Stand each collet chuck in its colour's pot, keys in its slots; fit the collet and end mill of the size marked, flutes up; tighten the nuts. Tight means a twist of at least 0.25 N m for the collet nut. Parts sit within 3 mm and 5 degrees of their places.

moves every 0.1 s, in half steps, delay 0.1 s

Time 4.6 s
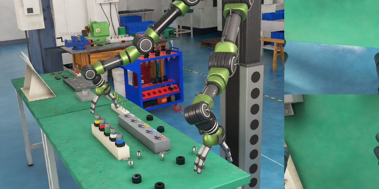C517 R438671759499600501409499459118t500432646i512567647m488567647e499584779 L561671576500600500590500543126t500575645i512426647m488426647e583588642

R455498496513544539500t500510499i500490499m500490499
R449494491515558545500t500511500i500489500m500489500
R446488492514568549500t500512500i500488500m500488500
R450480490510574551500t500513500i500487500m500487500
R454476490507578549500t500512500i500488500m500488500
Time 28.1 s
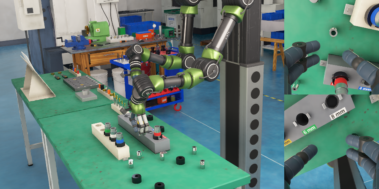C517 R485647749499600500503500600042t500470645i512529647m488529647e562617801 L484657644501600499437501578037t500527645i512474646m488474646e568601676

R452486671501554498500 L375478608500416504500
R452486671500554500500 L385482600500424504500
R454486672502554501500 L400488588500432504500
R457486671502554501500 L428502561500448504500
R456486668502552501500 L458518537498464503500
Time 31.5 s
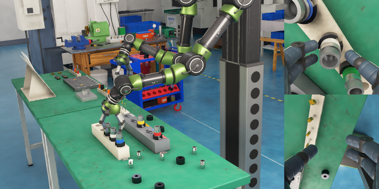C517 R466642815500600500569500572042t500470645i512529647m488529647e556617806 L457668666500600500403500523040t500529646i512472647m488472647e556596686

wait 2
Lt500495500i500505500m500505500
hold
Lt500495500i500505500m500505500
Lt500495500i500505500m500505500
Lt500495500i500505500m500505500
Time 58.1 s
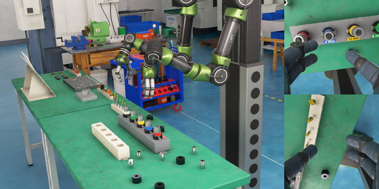C517 R466642815500600500569500572042t500470645i512529647m488529647e556617806 L500627683486599500476497597042t500530645i512471647m488471647e584612692

hold
hold
hold
B500501500
B499509503
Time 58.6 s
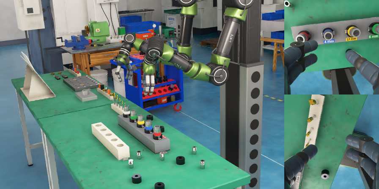C517 R466642815500600500569500572042t500470645i512529647m488529647e556617805 L500625683485599500475496597042t500530645i512471647m488471647e584612692

B497523506
B495532508
B495530508
B497518505
hold
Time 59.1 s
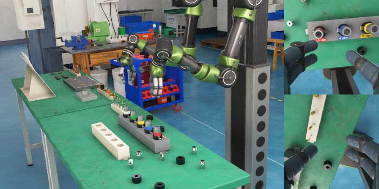C517 R474640798499600501567500574042t500470645i512529647m488529647e563617793 L511625667485599501473495596042t500530645i512471647m488471647e593612680

hold
hold
hold
hold
hold
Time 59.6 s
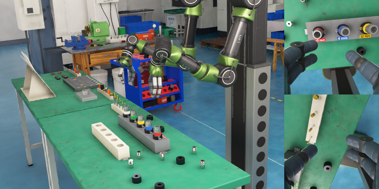C517 R471642802500600500567500574042t500470645i512529647m488529647e562617794 L508625672486599499473497596042t500530645i512471647m488471647e593612681

hold
hold
hold
hold
hold
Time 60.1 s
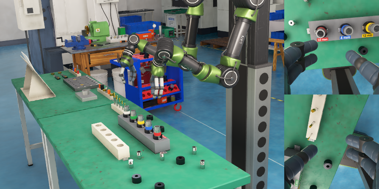C517 R472642801500600500567500574042t500470645i512529647m488529647e562617794 L509625670486599500473496596042t500530645i512471647m488471647e593612681

hold
hold
hold
L503504499
R502498501e494510501 L502510501e498510499
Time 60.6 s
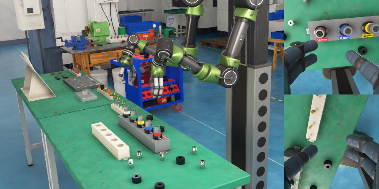C517 R472641801500600500567500574042t500470645i512529647m488529647e562617794 L509625670485599500473496596042t500530645i512471647m488471647e593612681

Re489518503 L502518501e498518499
Re486528503 L502524501e497528498
Re483532504 L503530499e497534498
R503496499e481538504 L503538499e498540499
Re478542505 L503544499e498546499
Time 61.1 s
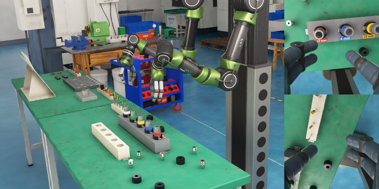C517 R472642801500600500567500574042t500470645i512529647m488529647e560622794 L509631670486599500473496596042t500530645i512471647m488471647e593617681

Re474546507 L503550499e498550499
Re471548508 L503552499e498554499
Re470550507 L503554499e498554499
Re467550508 L503556499e498556499
Re466550509 L503554499e498556499
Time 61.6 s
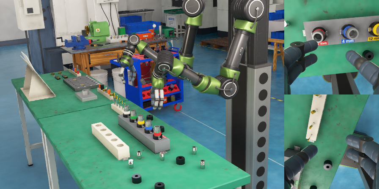C517 R472641801500600500567500574042t500470645i512529647m488529647e555631796 L509641670486599500473496596042t500530645i512471647m488471647e593628681

Re464548508 L503554499e498556499
Re466544509 L503550499e498552499
Re469540509 L502546501e498548499
R503500499e472534506 L502540501e498542499
Re475528506 L503532499e498534499
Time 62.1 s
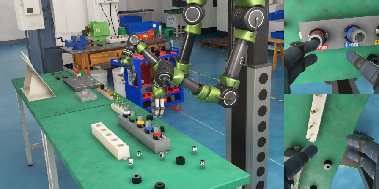C517 R472641801500600500567500574042t500470645i512529647m488529647e549640797 L509651670486599500473496596042t500530645i512471647m488471647e593638681

L503526499e498526499
L503518499e498518499
hold
hold
hold
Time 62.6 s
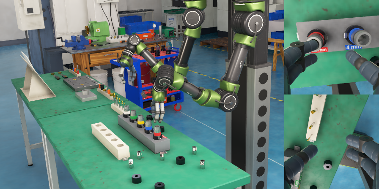C517 R472641801500600500567500574042t500470645i512529647m488529647e546643798 L509655670485599500473496596042t500530645i512471647m488471647e593642681

hold
L504486490501490498500t500496500i500505500m500506500
L504478479502480497500
L507486450503466495500t500496500i500505500
L511508422503456492500t500496500i500505500m500504500
L512532394504446490500t500499500i500501500m500502500
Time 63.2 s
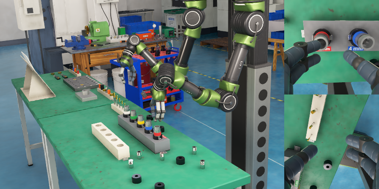C517 R472642801500600500567500574042t500470645i512529647m488529647e546643798 L510653664488599499458496591031t500525645i512477647m488477647e592641679

L514546376505438489500t500496499i500504499m500504499
L513556369505434489500t500499500i500501500m500501500
L515562370504432490500t500497499i500503499m500503499
L513566388502438489500t500499501i500500501m500499500
L512566413501446491500t500499500i500502500m500502500
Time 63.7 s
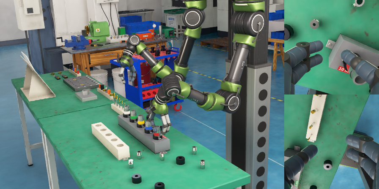C517 R472642801500600500567500574042t500470645i512529647m488529647e546643798 L512664640497600500424498564025t500522645i512480646m488480646e594641673

L508562446501460494500t500496499i500504499m500504499
L505554473499472497500t500500501i500499500m500499500
L504536490i500498500
Lt500502501
hold
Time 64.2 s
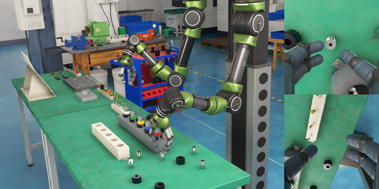C517 R472642801500600500567500574042t500470645i512529647m488529647e546643798 L513674633500600500412500548025t500522646i512479646m488480646e596641673

hold
L502500501500500500500
hold
L503502499
L501518498
L501538498
L502550501
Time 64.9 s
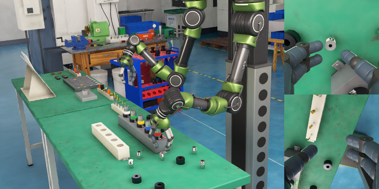C517 R472642801500600500567500574042t500470645i512529647m488529647e546643798 L513676633500600500412500548026t500522646i512479646m488479646e596642673

L502548501
L502534501
hold
hold
hold
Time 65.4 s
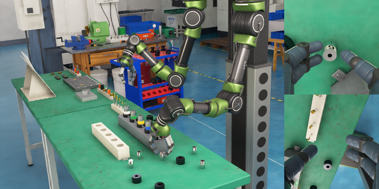C517 R472642801500600500567500574042t500470645i512529647m488529647e546643798 L513683633500600500412500548026t500522646i512479646m488479646e597642674

hold
Lt500495500i500504500m500503500
Lm500504500
Lt500495500i500504500
Lt500495500i500505500m500504500
Lt500495500m500504500
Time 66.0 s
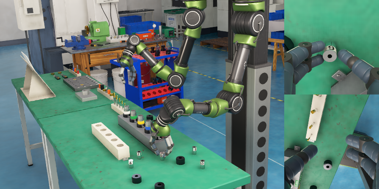C517 R472642801500600500567500574042t500470645i512529647m488529647e546643798 L513683633500600500412500548018t500517646i512483646m488482646e597642674

Lt500495500i500505500m500504500
Lt500500499i500501500m500504500
Lt500497499i500501500m500501500
Lt500494497i500503498m500503498
L503494499t500490497i500506498m500505498
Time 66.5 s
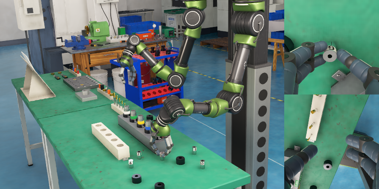C517 R472642801500600500567500574042t500470645i512529647m488529647e546643798 L513683633500600500412500548013t500515646i512485647m488485647e597642674

L503474499500502500500t500493497i500504498m500504498
L502448501500506500500t500495498
L500414504500512500500i500504498
L495388516500516500500m500505498
L484380549500522500500t500494498i500505498m500506498
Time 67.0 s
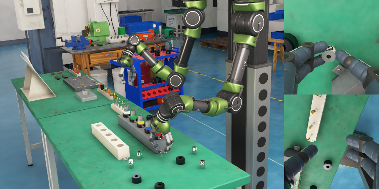C517 R472642801500600500567500574042t500470645i512529647m488529647e546643798 L512675633500600500414500552011t500513645i512486646m488485646e595641672

L471388588500526500500i500506498
L460406621501528498500t500493497m500507498
L452424640501528498500
L449438650501528498500
L448446654502528501500
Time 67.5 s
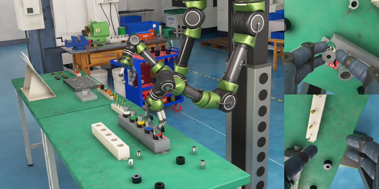C517 R472642801500600500567500574042t500470645i512529647m488529647e546643798 L505655652500600499425501566010t500513645i512486646m488485646e587639676

L449452657502528501500
L448458659502528501500
L447460660502528501500
L447462660502528501500
L447464660502526501500
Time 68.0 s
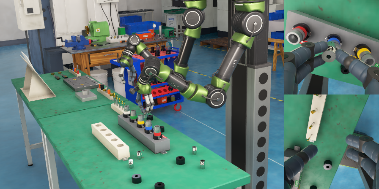C517 R472642801500600500567500574042t500470645i512529647m488529647e546643798 L494646684500600499439500579010t500513645i512486646m488485646e576635685

L447468660502528501500
L447476660502528501500
L448488654502528501500
L460518624502524501500
L475546586502520501500
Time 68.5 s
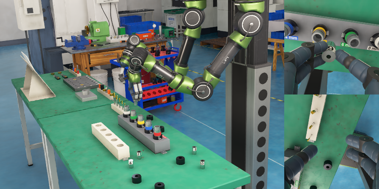C517 R472642801500600500567500574042t500470645i512529647m488529647e547643798 L483642716500600500455500589010t500513645i512486646m488485646e565628696

L489560545502516501500
L496556518
L501538506
hold
L503506499
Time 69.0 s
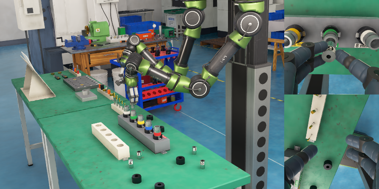C517 R472642801500600500567500574042t500470645i512529647m488529647e547643798 L480652724500600500463500593010t500513645i512486646m488485646e566628698

hold
hold
hold
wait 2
L506506499
L507512497501500503500t500494498m500508497
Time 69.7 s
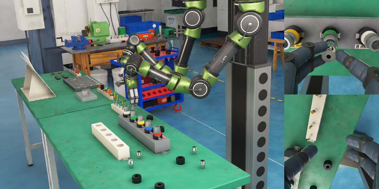C517 R472642801500600500567500574042t500470645i512529647m488529647e547643798 L480652724500600500463500593010t500513645i512486646m488485646e567629698

L507514497502500504500
L505514496504500505500
L504510498
L503508499
L502504501
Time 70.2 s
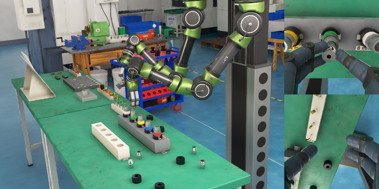C517 R472642801500600500567500574042t500470645i512529647m488529647e547643798 L480655724498600502463497593010t500513645i512486646m488485646e569630698

hold
L503500499
L504500498
L507500497
L507502497
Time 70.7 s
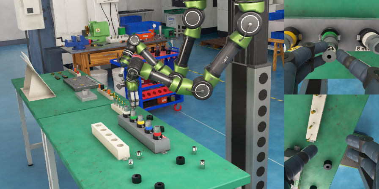C517 R472642801500600500567500574042t500470645i512529647m488529647e547643798 L480656724498600502463497593010t500513645i512486646m488486646e569630698

hold
L504504498
L503504499
hold
hold
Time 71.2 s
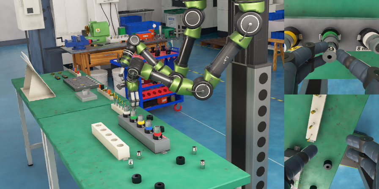C517 R472642801500600500567500574042t500470645i512529647m488529647e547643798 L480656724498600502463497593010t500513645i512487646m488486646e569630698

L504494498
L504486498
L504478498
L503474499
L503478499
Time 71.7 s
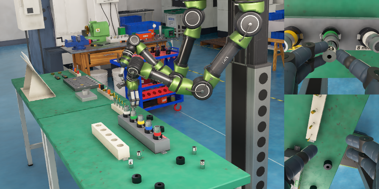C517 R472642801500600500567500574042t500470645i512529647m488529647e546643798 L481654723498600502463497593010t500513645i512487646m488486646e569630698

hold
hold
hold
hold
L503504499502502501500
L503512499502500504500
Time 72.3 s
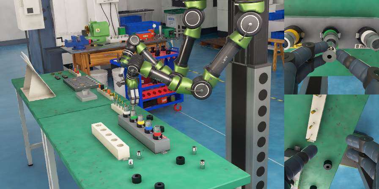C517 R472642801500600500567500574042t500470645i512529647m488529647e547643798 L480652723498600502463497593010t500513645i512487646m488486646e568630698

L503514499504500505500
L506514499506500506500
L503510499
L503508499502500504500
L502504501
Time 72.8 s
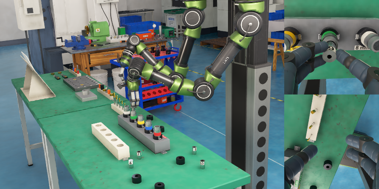C517 R472642801500600500567500574042t500470645i512529647m488529647e547643798 L480655724495600505464494593010t500513645i512487646m488486646e570631697

hold
L503500499
L504500498
L505500496
L507500497
L506502499
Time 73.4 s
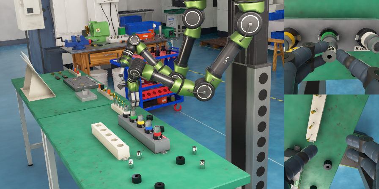C517 R472642801500600500567500574042t500470645i512529647m488529647e547643798 L481656723494600505464493593010t500513645i512487646m488486646e571632697

hold
L503502499
hold
hold
hold
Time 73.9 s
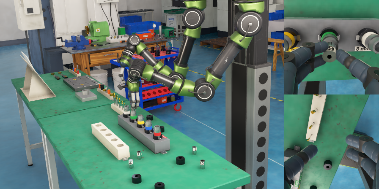C517 R472642801500600500567500574042t500470645i512529647m488529647e547643798 L481656724494600505464493593010t500513645i512487646m488486646e571632697

L500500500496500495500
L497500501489500491500
L496504502488500490500
L498504503488500490500
L501508503
